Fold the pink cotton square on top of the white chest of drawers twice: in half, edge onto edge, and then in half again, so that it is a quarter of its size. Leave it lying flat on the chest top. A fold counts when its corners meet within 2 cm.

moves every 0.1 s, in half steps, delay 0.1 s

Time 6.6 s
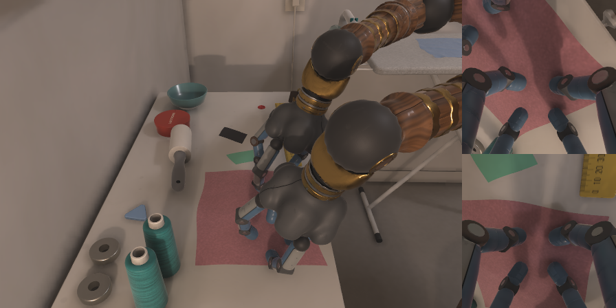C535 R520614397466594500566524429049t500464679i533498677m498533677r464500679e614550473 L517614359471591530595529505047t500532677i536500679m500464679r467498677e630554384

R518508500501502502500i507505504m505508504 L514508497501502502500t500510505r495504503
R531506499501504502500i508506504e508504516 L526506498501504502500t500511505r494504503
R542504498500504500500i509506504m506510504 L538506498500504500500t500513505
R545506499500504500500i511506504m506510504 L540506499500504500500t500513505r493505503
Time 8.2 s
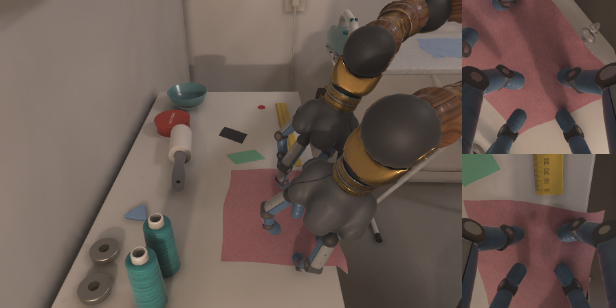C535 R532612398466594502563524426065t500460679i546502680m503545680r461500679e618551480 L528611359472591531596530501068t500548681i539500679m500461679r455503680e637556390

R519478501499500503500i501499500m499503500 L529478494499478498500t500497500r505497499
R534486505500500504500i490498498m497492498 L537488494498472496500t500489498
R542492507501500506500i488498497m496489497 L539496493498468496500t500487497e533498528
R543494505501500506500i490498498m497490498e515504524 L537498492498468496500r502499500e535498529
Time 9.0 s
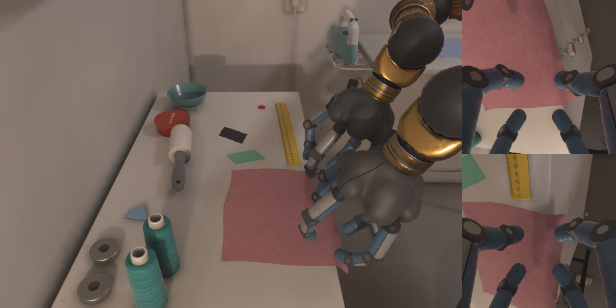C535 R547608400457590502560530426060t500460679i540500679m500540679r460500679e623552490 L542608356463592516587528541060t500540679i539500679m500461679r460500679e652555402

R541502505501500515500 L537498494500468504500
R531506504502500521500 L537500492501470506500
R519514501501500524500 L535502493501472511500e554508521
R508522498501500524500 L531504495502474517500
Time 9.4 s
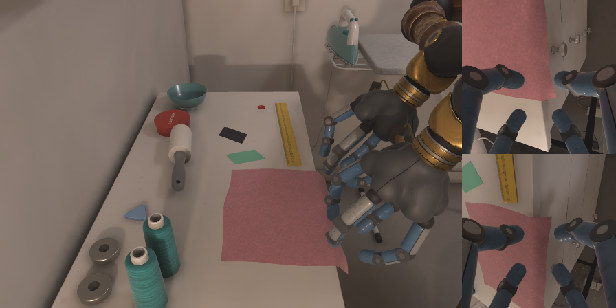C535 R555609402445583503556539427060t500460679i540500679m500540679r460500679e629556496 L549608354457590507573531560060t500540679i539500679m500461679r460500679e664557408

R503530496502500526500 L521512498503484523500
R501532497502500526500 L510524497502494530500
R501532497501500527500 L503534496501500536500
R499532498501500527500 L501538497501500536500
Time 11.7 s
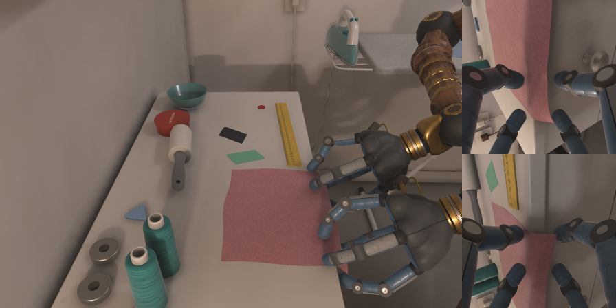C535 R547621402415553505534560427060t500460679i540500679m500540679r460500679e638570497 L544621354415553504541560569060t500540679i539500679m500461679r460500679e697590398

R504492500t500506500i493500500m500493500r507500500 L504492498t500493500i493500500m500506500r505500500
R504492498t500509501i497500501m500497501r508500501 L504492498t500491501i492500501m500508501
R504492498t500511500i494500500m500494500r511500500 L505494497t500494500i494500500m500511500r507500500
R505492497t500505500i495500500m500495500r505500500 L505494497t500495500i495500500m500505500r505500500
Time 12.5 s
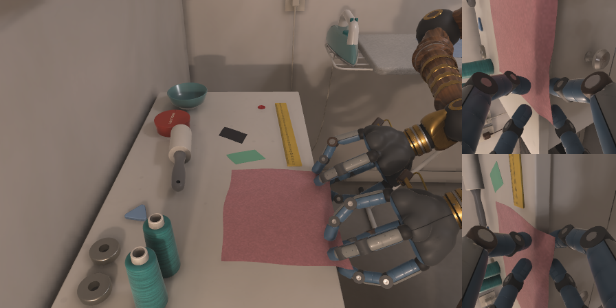C535 R548618402415553505534560427033t500474679i527500679m500527679r473500679e638570498 L546618354415553504541560569033t500526679i527500679m500473679r472500679e698589399

R505492497t500505500i494500500m500494500r506500500 L504492498t500495500i495500500m500505500r505500500
Rt500505500i494500500m500494500r506500500 L504494500t500495500i495500500m500505500r506500500
R504498498t500505500i494500499m500494499 L505498497t500495500i495500500m500505500r506500500
R506496499t500505500i493500499m500494499r506500499 L507498496t500495500i495500500m500506500
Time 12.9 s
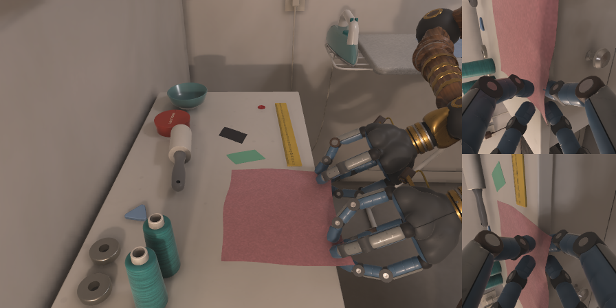C535 R549617402415553505534560427019t500481679i519500680m500520680r480500679e638569498 L546617354415553504541560569021t500520679i522500679m500480679r480500679e698589399

R508494498t500505500i494500500m500494500r506500500 L508496498t500494500i494500500m500506500r507500500
Rt500505500i495500500m500495500r506500500 L506494499t500495500i494500500m500506500r507500499
R502494499t500505500i494500500m500495500r505500500 L502494499t500494499i494500499m500506499r507500499
R497482499500500496500t500506499i493500499m500493499r507500499 L497484499499500494500t500494499i494500499m500506499r507500499
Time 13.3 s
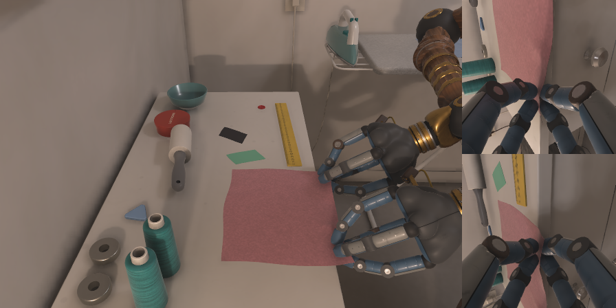C535 R550617402415553505534560427008t500486679i514500680m500514680r486500680e638569498 L547617354415553504541560569008t500513679i515500679m500486680r487500680e699589399

R492470497501500488500t500507499i492499499m500493499r508500500e480470501 L491472500500500487500t500494499i494500499m499507499r508500500
R486462498499500480500t500508498i494499499m500491500r509501500e472456499 L484462499499500480500t500494499i493501499m499508499r509500500
R479458500499500476500t500509498i496499497m499492499r511501498e471454497 L480458497499500476500t500496499i497501499m499508500r510499499
R478460500500500475500i490499496m499491495 L478460498500500475500t500493496i490501495m499511494r513499494
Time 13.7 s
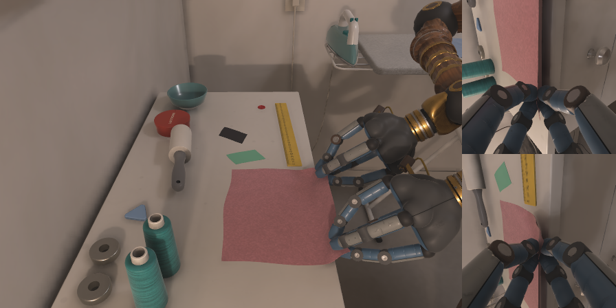C535 R548612402420560504539557427005t500488681i513501682m501513682r488500683e634564498 L545612354420560504546556568004t500511681i513499681m501488682r489501683e691581404

R481468499500500478500t500511494i482498494m499485491r517501492 L480468497500500478500t500488493i484501491m499517489r520499490
R489480497500500487500t500514492i475497491m499478489r524500489 L489480497500500487500t500485492i480501488m498520486r525499487
R497492499500500496500t500516491i472497488m499475489r527500487
Rm499475488
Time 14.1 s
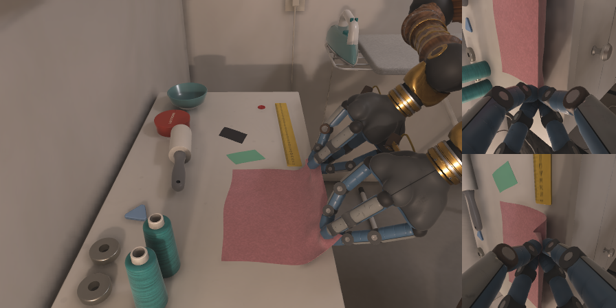C535 R544606402431572504547550427001t500491681i513503685m501511682r489500684e629556496 L541606354431572504555549568001t500510680i512499680m502489681r490500683e677568408

hold
Rt500515491i473497486
hold
hold
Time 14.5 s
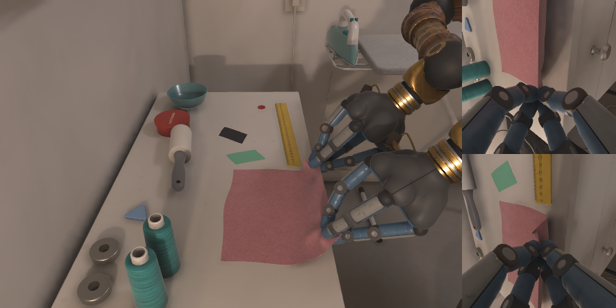C535 R544606402431573503548549427000t500491681i511503684m499511684r490500684e629556497 L542605354431572504555549568001t500509680i512499680m502489681r491499683e677568408

R503498496
hold
hold
hold
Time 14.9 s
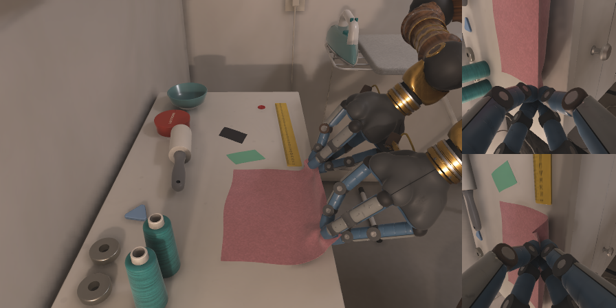C535 R544606402431572504547549427000t500491681i511503684m500511684r490500684e629556497 L541606354431572504555549568001t500509680i512499680m502489681r491499683e677568408

hold
hold
hold
hold
hold
R502498499
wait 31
R491494500500500491500 L488494499500500491500
R478490500500500482500 L475492500500500482500
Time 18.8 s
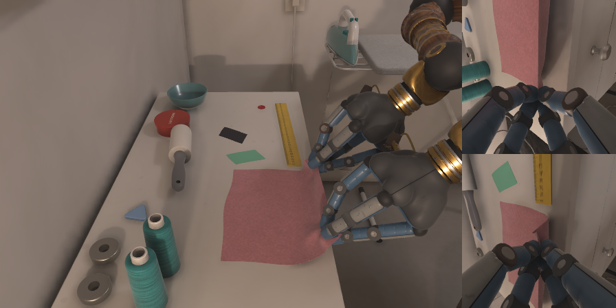C535 R544606402432573504548549427000t500491681i511503684m500511684r490500684e629556497 L541606354431573504555548568001t500509680i512499680m502489681r491499683e677568408

R462490500499500473500 L459490499499500473500
R451488501498500467500 L446490501498500467500e396426482
R440486502498500465500 L436488502498500465500
R437490504498500465500 L431488502498500465500
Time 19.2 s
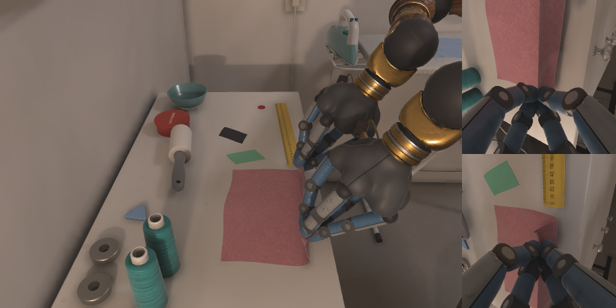C535 R534604403449586503557537426000t500491681i511503684m499511684r490500684e623550492 L531604355449586503564536568001t500509680i512499680m502488681r491499683e660556406

R434494503498500465500 L430494500498500467500
R434500503498500467500 L433502501500500470500
R438506503499500471500 L437508501501500472500
R445512502500500475500 L442512501500500475500e408466415
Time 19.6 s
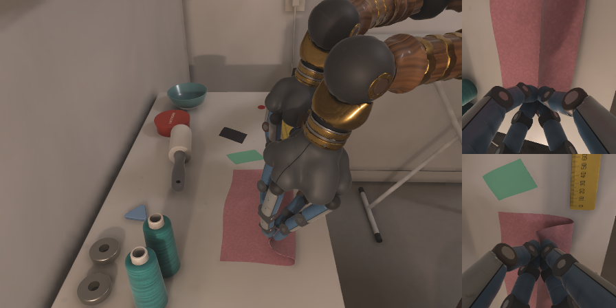C535 R520605404474596501565519426000t500491681i511503684m499511684r490500684e614543478 L516605356472596501571520567001t500509680i512499680m502488681r491499683e636544394

R450516504500500478500 L451516501500500479500e419474414
R456518503499500480500 L458520502501500484500e428482414
R465520502501502484500 L467520502502502486500
R476516501502502490500 L479516502503502489500
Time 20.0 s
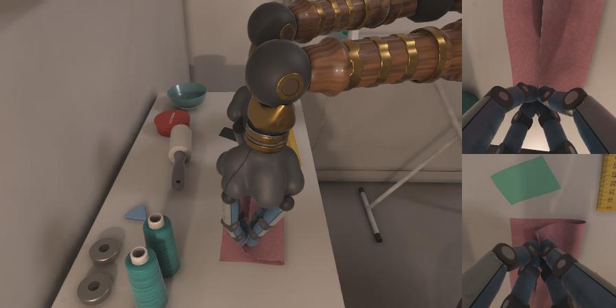C535 R509609405492600500567505426000t500491681i511503684m499511684r490500684e607539460 L505609357488599500574509567001t500509680i512499680m502488681r491499683e619538377

R488510502502500495500 L488512502503500494500
hold
hold
L505498502501500502500
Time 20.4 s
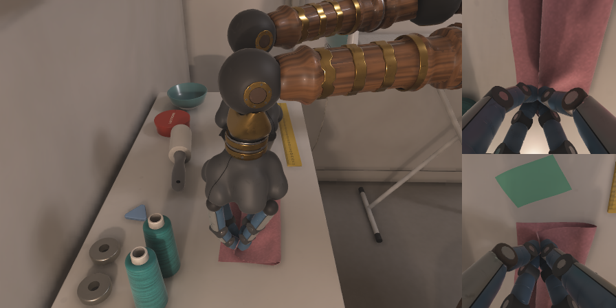C535 R507611405497600500567502426000t500491681i511503684m499511684r490500684e604537449 L502611357493600500574505567001t500509680i512499680m502488681r491499683e612536367

hold
hold
hold
hold
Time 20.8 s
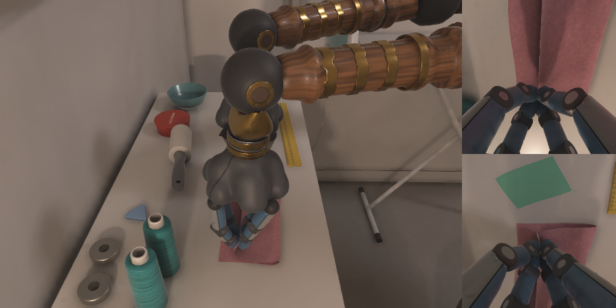C535 R507611405496600500567503426000t500491681i511503684m499511684r490500684e604538450 L502611357493600501574505567001t500509680i512499680m502488681r491499683e612536367

L505498497
hold
hold
hold
hold
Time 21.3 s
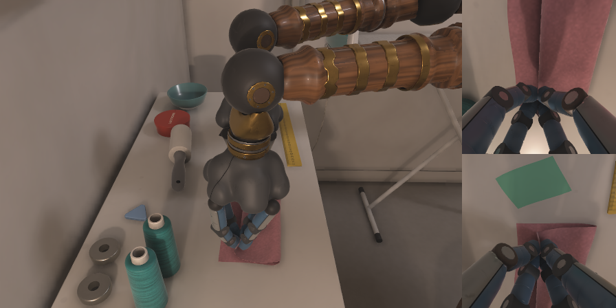C535 R507611405496600500567503426000t500491681i511503684m499511684r490500684e604538450 L503611357493600501574505567001t500509680i512499680m502488681r491499683e613537368

R504498498
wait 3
Rt500511493i479497489m501480489r521500489 Lt500491494i485501491m498516490r519501490
Rt500498497i494497494m501495494r505500495 Lt500504499i497501495m498503494r504501495
Rt500488498i510497497m501504493r490500498 Lt500512500i509501498m498491497r489501496
Rt500486499i513498495m500513495r485500497 Lt500514500i511501499m498488498r486500497
Rt500486500i516499496m500516497r483502495 Lt500513499i512500500m498486500r479500499
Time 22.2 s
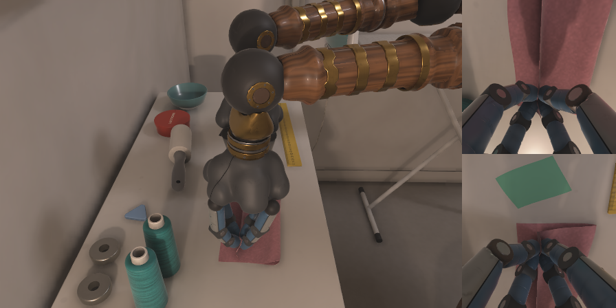C535 R507611405496600500567503426004t500487679i513501683m500512682r489498683e604538450 L503611357493600501574505567006t500513679i514500678m502487679r490500682e613537368

Rt500494500i509500498m500514500r488501497 Lt500506499i507500501m499491501r489500499
Rt500499500i503500500m500505501r496501499 Lt500501500m500497501r496500499
Rt500499500i501500500m500502501r498500501 Lt500501500i502500500m500499500r500500499
R502488499t500493500i506500500m500506501r494500501 L502488499t500506500i507500500m500494500r494500500
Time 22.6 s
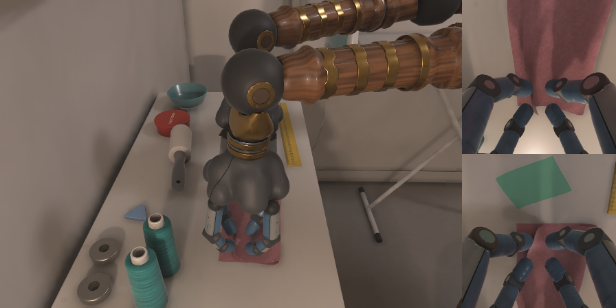C535 R507611405496600500567503426031t500475679i525500679m500526678r475500678e604538450 L503611357493600501574505567030t500525679i524500679m500475679r474500679e613537367

R499474498t500498500i501500500m500501500r499500500 L499476498t500502500i501500500m500499500r499500500
R499460498t500495500i506500500m500505500r495500500 L498460496t500505500i505500500m500495500r495500500
R497448499t500492500i509500500m500509500r491500500 L496450497t500508500i509500500m500491500r492500500
R497448499t500486500i515500500m500514500r485500500 L496450497t500514500i515500500m500486500r486500500
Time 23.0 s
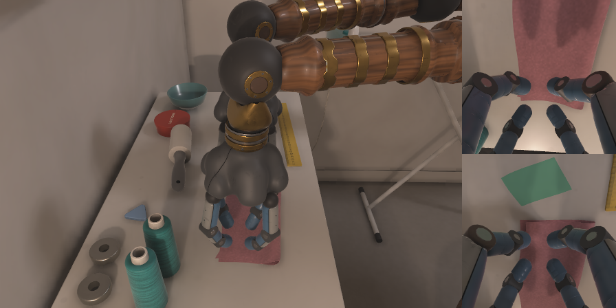C535 R506607405496600500567503426037t500472679i528500679m500528679r472500679e604535449 L502607357493600501574505567036t500528679i528500679m500472679r472500679e612534367

R498458496t500485500i515500500m500515500r485500500e492472472 L499456498t500515500i516500500m500484500r485500500
R499472498e493478474 L499472498r489500500
hold
hold
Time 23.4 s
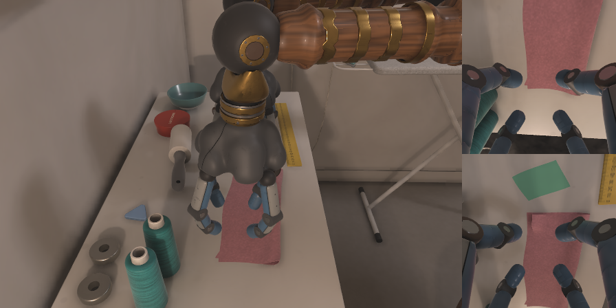C535 R505598405496600500567503426068t500455679i543500679m500543679r456500679e603530448 L501598357493600501574505567068t500544679i543500678m500457679r457500679e611530366

hold
hold
hold
L504496500
R506498499 L504496500
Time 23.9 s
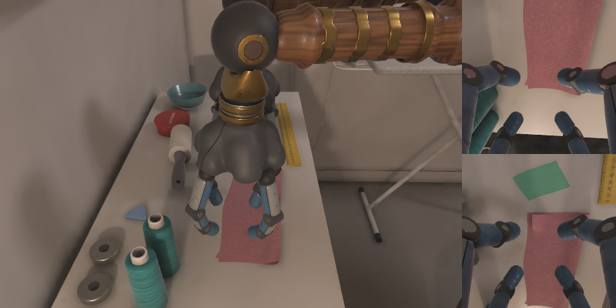C535 R504598405496600500567503426072t500454679i545500679m500545679r455500679e603529448 L500598357493600501574505567072t500546679i546500678m500454679r455500679e611530366

hold
hold
hold
R512490519t500496500i504500500m500504500r496500500 L505498497500492500500t500504500i504500500m500496500r496500500
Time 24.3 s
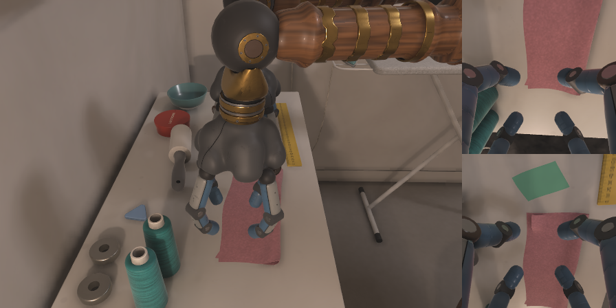C535 R505598405496600500567503426072t500454679i545500679m500546679r455500679e603530449 L501597357493600501574505567072t500546679i546500678m500454679r455500679e611529366

R520482542t500491500i509500500m500509500r491500500 L506498499502484499500t500510500i510500500m500490500r490500500
R528478567r491500500 L505498502501478497500t500515500i515500500m500485500r485500500
R535476579 L505498504501472497500t500517500i518500500m500482500r482500500
R536476585i503500500e521496575 L505498504503470496500t500518500i519500500m500482500r481500500
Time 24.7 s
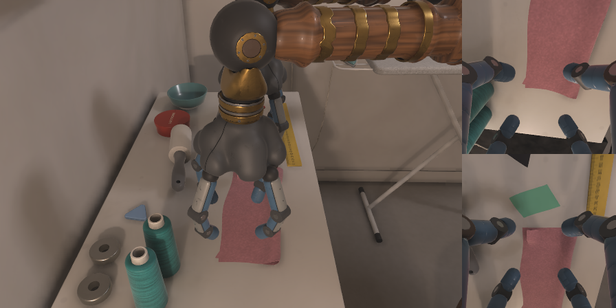C535 R509594416496600501567503426087t500446679i553500679m500553679r447500679e605530460 L501597357494600500564504577094t500557679i556500679m500443679r444500679e610529365

R539478583500500500500e527496576 L507500505503470496500t500518500i519500500m500481500r481500500
R542480584500500509500e540510594 L507502505502470499500t500518500i519500500m500481500r481500500
R544482583499500516500e556516606 L508502511502470499500t500513500i514500500m500485500r485500500
R546484580500500522500 L511502517501470497500
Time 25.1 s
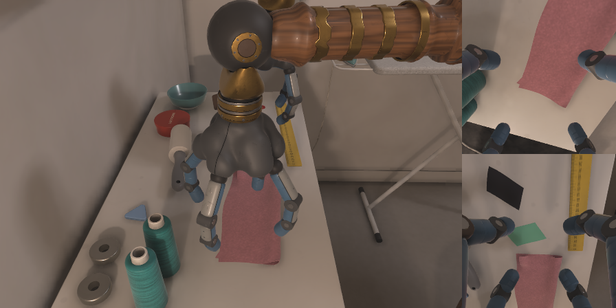C535 R517590435490599501567507426090t500445679i555500679m500554679r445500679e614531482 L502598359496600500544501590139t500580679i579500679m500421679r421500679e610529364

R543486570501500529500 L515504519501470497500
R534490552501500524500 L517510523501470497500
R524494533499500516500 L519512533501470497500
R511498512499500507500 L525520548501474497500e505504509
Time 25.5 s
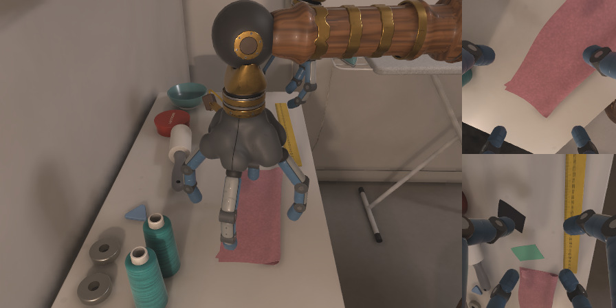C535 R525587450471596502564521426090t500445679i555500679m500554679r445500679e630536505 L504600365499600500521500598149t500584679i584500679m500415679r415500679e610529365

R504498503501500502500 L530530561501480497500e511506517
L527536560e512518514
L526542550500498500500e509528509
L519546528e503526496
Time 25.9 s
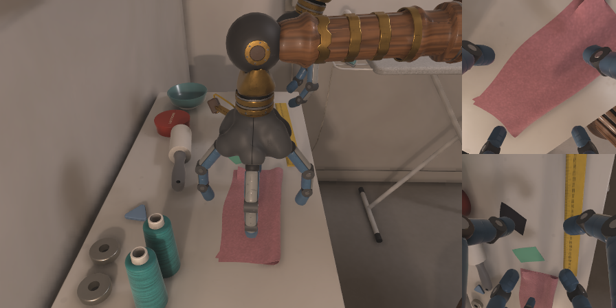C535 R526587451469595502564522426090t500445679i555500679m500554679r445500679e633537508 L510607378500600500509500600149t500584679i584500679m500415679r415500679e614531371

L509544509
L504530498
L503518496
hold
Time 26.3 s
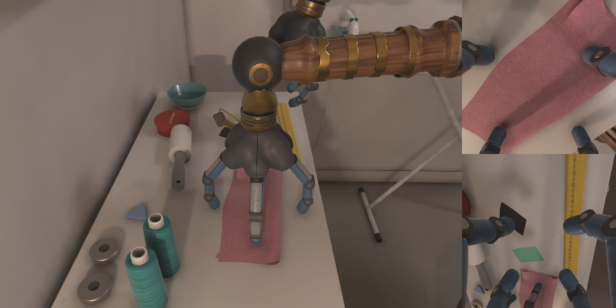C535 R525587451469595502564522426090t500445679i555500679m500554679r445500679e633537508 L511616381500600500509500600149t500584679i584500679m499415679r415500679e615536372

Li501500500
Lt500501500m501500500
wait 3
R501498497 Li502501501
R499498498 Lm502500501
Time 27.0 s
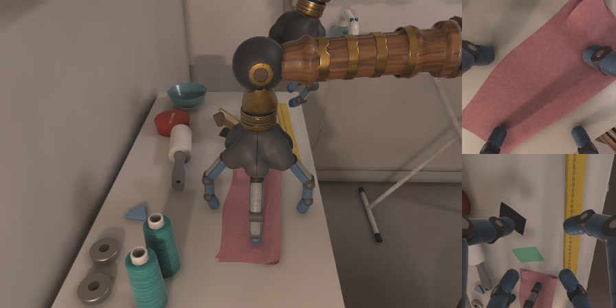C535 R526587451469595502564522426090t500445679i555500679m500554679r445500679e632537508 L511616381500600500509500600150t500585679i584500679m499415678r415500679e615536372

hold
R501498497 Li502501500
hold
Lr500501500
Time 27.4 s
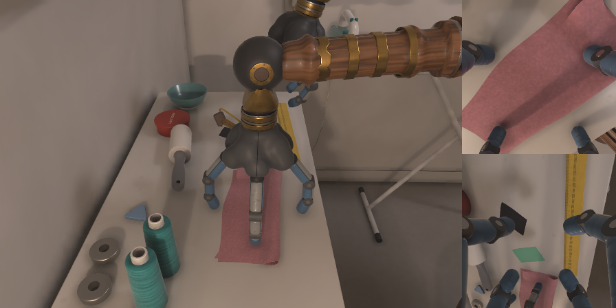C535 R525587451469595502564522426090t500445679i555500679m500554679r445500679e632537507 L511616381500600500509500600150t500585679i584500679m500415679r415500679e616537372

L507506496502506499500
L512506496502514499500i502501499m501501500
L517506493503522501500
L520506492503530501500
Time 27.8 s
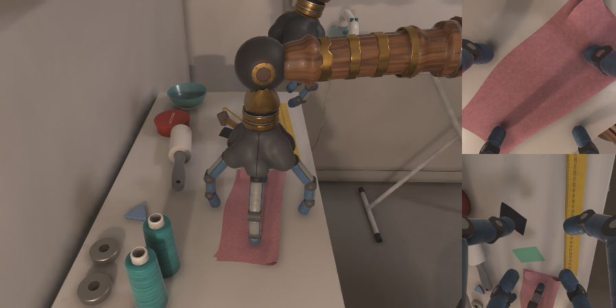C535 R525587451469595502564522426090t500445679i555500679m500554679r445500679e632537507 L512616381500600500515500599151t500585679i586501679m500415679r415501679e616537373

L521506493502534499500i499499500r500498499
L519506492502536499500r500498500
L516504492502536499500
L513504495502536499500t500499500e502502499
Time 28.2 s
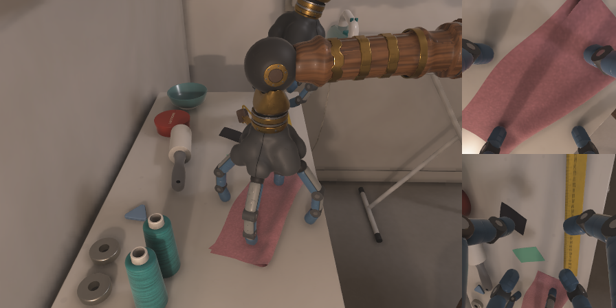C535 R525587451469595502564522426090t500445679i555500679m500554679r445500679e632537507 L516616380500600500540500592151t500585679i586500678m500415679r416500678e620539378

L512504496502536499500
L510504497502536499500
L509504495502536499500
L509504495502536499500
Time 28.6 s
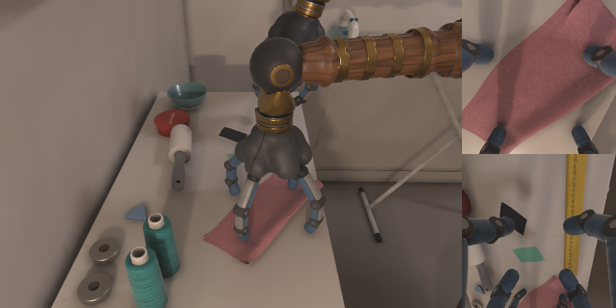C535 R525587451469595502564522426090t500445679i555500679m500554679r445500679e632537507 L517616379500600500563500578150t500585679i586500679m500415679r416500679e622540381

L507504496502536499500m502502501
L507504496502534499500r499500500
L509504495502534499500e495500494
L509506495502536499500
